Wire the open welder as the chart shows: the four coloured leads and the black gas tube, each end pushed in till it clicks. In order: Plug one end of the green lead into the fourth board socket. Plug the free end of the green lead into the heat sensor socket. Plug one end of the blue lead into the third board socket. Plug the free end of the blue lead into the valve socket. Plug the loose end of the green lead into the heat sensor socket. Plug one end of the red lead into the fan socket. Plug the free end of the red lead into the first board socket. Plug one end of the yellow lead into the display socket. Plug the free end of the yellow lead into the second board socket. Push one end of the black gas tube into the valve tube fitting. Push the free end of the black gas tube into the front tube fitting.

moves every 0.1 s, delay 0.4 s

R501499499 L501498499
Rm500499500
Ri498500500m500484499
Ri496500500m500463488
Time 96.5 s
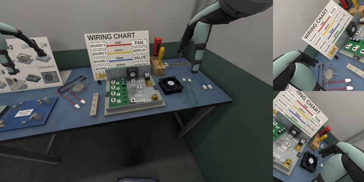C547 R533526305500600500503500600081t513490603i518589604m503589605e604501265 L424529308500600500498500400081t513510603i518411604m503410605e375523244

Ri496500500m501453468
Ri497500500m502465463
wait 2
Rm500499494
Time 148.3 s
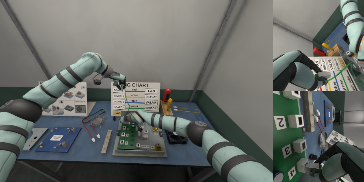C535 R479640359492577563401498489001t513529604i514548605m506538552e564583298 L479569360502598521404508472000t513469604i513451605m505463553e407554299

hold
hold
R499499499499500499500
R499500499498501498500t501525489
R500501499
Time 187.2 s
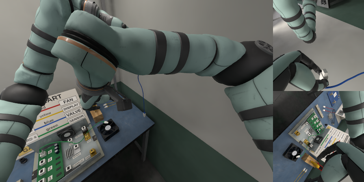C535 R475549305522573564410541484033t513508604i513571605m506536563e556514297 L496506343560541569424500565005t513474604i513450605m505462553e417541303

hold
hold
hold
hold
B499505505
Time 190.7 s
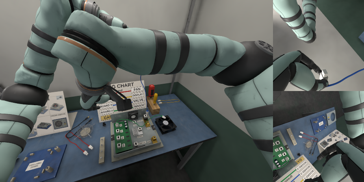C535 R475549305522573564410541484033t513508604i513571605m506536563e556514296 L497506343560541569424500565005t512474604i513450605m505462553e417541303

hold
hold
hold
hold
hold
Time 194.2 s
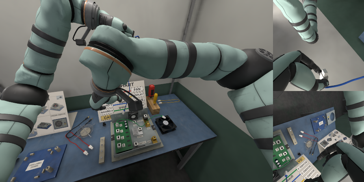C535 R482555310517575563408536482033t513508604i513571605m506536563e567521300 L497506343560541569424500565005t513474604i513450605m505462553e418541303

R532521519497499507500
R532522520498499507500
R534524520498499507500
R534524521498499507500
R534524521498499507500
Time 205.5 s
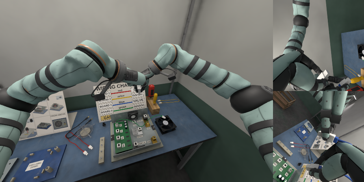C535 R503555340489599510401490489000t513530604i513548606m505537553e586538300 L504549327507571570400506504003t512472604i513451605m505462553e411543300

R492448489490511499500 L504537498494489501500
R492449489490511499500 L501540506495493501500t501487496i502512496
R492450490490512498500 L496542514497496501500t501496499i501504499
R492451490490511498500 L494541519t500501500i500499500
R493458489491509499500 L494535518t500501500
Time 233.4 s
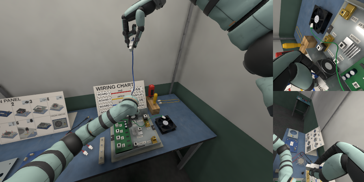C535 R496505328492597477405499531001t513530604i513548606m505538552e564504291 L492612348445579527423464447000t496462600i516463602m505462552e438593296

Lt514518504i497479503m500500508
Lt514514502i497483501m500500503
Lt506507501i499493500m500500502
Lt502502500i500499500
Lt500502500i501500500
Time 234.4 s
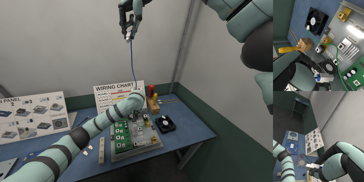C535 R495502327491596475405500532001t513530604i513548606m505538552e562503290 L494610348442577525424458450018t513482604i513439605m506464562e441591297

L500497498t500502500i500499500
L502494498
L504491497t500503500i500498500
L507488496t500502500
L509486495t500502500i500498500
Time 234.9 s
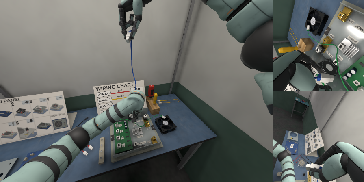C535 R495502327491596475405500532001t513530604i513548606m505538552e562503290 L494610348442577525424458450027t512488604i513433605m506463562e441591297

L510485495t500502500i500498500
L509485495t500502500i500498500
L507488495
L506491496i500499500
L503494497
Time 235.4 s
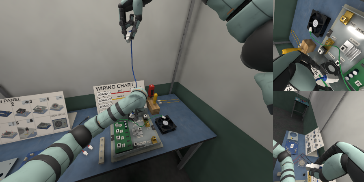C535 R495502327491596475405500532001t513530604i513548606m505538552e562503290 L497605347442577525424458450031t512490604i513431605m506463562e445588299

hold
hold
hold
hold
hold
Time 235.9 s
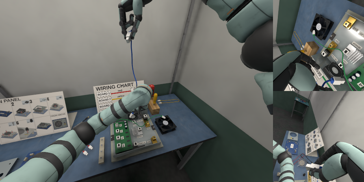C535 R495502327491596475405500532001t513530604i513548606m505538552e562503290 L501600345442577525424458450033t512492604i512429605m506463562e447586300

hold
hold
L499501498499502503500t500499500i500501500
L498505497497504505500t500497500i500503500
L497507497496506507500t501493500i501507500
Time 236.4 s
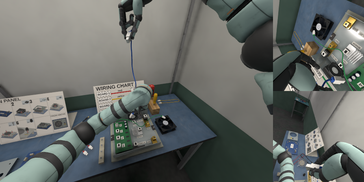C535 R495502327491596475405500532001t513530604i513548606m505538552e562503290 L500600345442577525424458450033t512492604i512429605m506463562e447586300

L496508497495508509500t500498500i500502500e499495503
L496508497495508509500t500496500i500504500e498494503
L495508497496507507500t501489499i501511499m500500498
L494508498497505506500t500501500i500501500m500500501
L493508500497503504500t500492499i500508499m500500499
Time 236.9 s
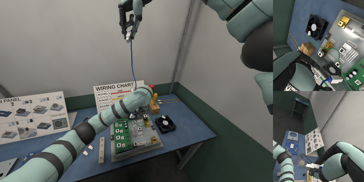C535 R495502327491596475405500532001t513530604i513548606m505538552e562503290 L499603345437573526424449458027t513488604i513434605m506463562e447585300

L493507501498502502500t499500500i499499500m500500501
Rt502526488 L493506501t500494499i500506499
L494504501t500500501i500499501
L495502501t501495499i501505499
Lt500501501i500498501
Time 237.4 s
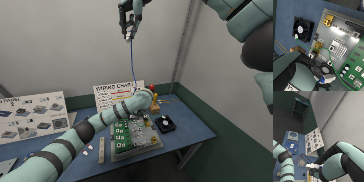C535 R495502327491596475405500532001t513530604i513548606m505538552e562503290 L496608345431567527427438470017t513482604i513441605m506463562e446585300

hold
Lt500500501i500500501
Lt500495500i500505500
Lt500494500i500506500
Lt500494500i500506500
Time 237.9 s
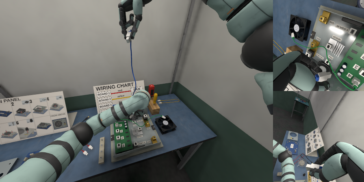C535 R495502327491596475405500532000t512530604i513548606m505538552e562503290 L494611346431567528427438470015t513480605i513441606m506464562e444586300

Lt500495500i500506500
Lt500495500i501506500
Lt500495500i501507500
Lt500495498i501506498
Lt501485494i502515493m500500498
Lt502476489i504523488m500500497
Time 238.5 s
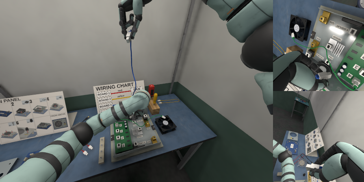C535 R495502327491596475405500532000t512530604i513548606m505538552e562503290 L494611346431567528427438470004t513473605i513449606m506463562e444586300

Lt503473488i505525487
Lm500500497
Lt504474488
Lm500500497
hold
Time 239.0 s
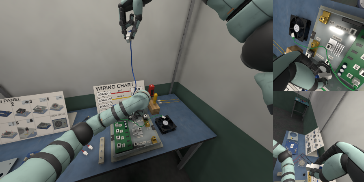C535 R495502327491596475405500532000t512530604i513548606m505538552e562503290 L494611346431567528427438470000t512471604i513452605m506463560e444586300

R501501499 L499499498
R508513505504498500500 L494502497502501496500i505525487m500500498
R515526511508496500500 L488506496505503492500
R516534514509496500500 L483511495506504488500
R513538513508496500500 L479514495507504485500m500500498
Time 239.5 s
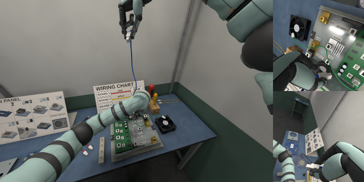C535 R496502327491596475405500532000t512530604i513548606m505538552e562503290 L494611346431567528427438470000t512470604i514452605m506463556e444586300

R510538505508495500500 L476514495508504484500
R510537497509495500500 L474514494508504484500
R511536498509496500500 L475515494508504484500
R513537505508496500500e520529505 L476515494508504483500
R514538510508495500500e519530503 L476515495508504483500
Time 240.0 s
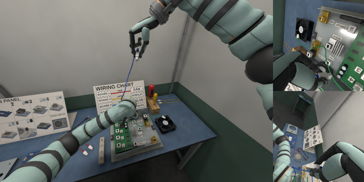C535 R503521334493599490403495524000t512530604i513548606m505538552e578515295 L485618344451577541413461470000t512470604i513452605m506463554e425598290

R513538511508495500500t505525489 L477516496508504484500
R515537511509496500500 L479517496507504486500
R517536509509496500500 L482517495506503488500
R513531504508495500500 L488517496505502491500
R507524499508495501500 L494517498503501495500
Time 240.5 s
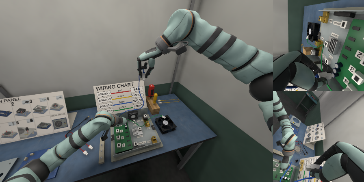C535 R510543339492600506401491515000t511530604i513548606m505538552e591530296 L473627342480581556404495473000t512470604i513452605m506463553e405608269

R503518497509496501500 L497515499
R503513497508496500500 L500512499
R502507498505497500500 L501507499
hold
L500498499
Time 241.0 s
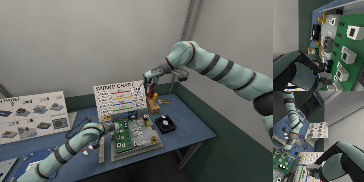C535 R515559342490597522401489505000t512530604i513548606m505538552e600541294 L467636341493578562403510477000t512470604i513452605m506463553e399611257

Rt506526489
hold
hold
hold
Lt505474488m500499499
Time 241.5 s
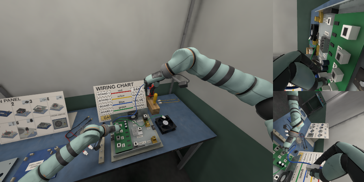C535 R516561342489596526401488502001t512530604i513548606m505538552e601542293 L467639341493578562403510477000t512470604i513452605m506463553e399611256

hold
hold
L500499499
L500500499500498500500
L500501499
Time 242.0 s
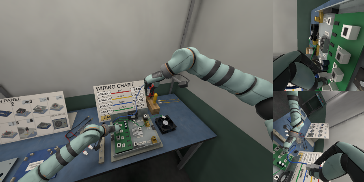C535 R516561342489596526401488502001t513529605i513548606m505538552e601542293 L467639341493578562403510477000t513470604i513452605m506462553e399611256

hold
L501500499
L501501499
L500502499
L500502499
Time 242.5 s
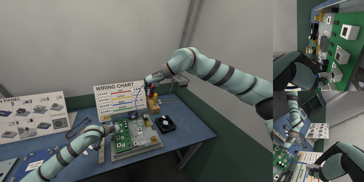C535 R516561342489596526401488502001t513529605i513548606m505538552e601542293 L467639341492578562404510475000t513470604i513452605m506462552e400612256

L500502499
L500503499
L500503499
R500499499
hold
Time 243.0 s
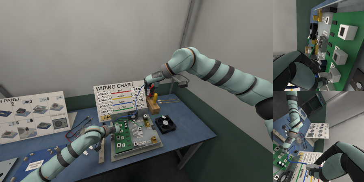C535 R516561342489596526401488502001t513529605i513548606m505538552e601542293 L467641341492578562404510475000t513470604i513452605m506462552e400612255

hold
Rt504527488 L499504500
L498506500
L499506500
L499506500t507475488
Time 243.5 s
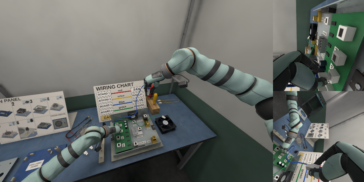C535 R516561342489596526401488502001t513529605i513548606m505538552e601542294 L467641341492578562404510475000t512470604i513452605m506462552e400613256

L499507499e504504496
L499507500
hold
hold
L499502500
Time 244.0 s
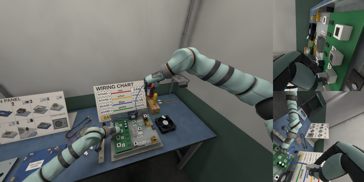C535 R516561342489596526401488502001t513529605i513548606m505538552e601542294 L467643341492578562404510475000t512470604i513452605m506462552e401613255

L499499500
hold
L499500499
hold
hold
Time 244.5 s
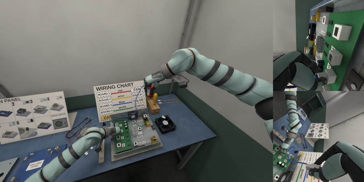C535 R515562342489596526401488502001t513529605i513548606m505538552e601542294 L467643341492578562404510475000t513470604i513452605m506462552e401614255

L499498499
L499496499
L500494499
L500494499
hold
Rt503527487
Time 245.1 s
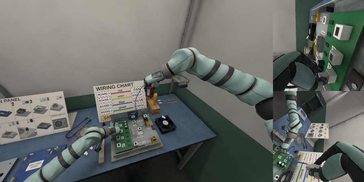C535 R515561342489596526401488502001t513529605i513548606m505538552e601542293 L467643341492578562404509475000t514470604i513452605m506462552e401613254

L501495498
hold
hold
L500497498
L501498497
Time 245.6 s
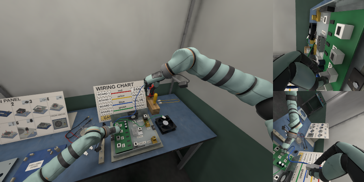C535 R516561341489596526401488502001t513530605i513548606m505538552e601542293 L467642341492578561404509475001t516470604i514452605m506462552e401613254

L501499498
L500500498t502480492i504519491
Lt501493498i501507498
L500500499t501501500i500499500
Lt501501500i500499500
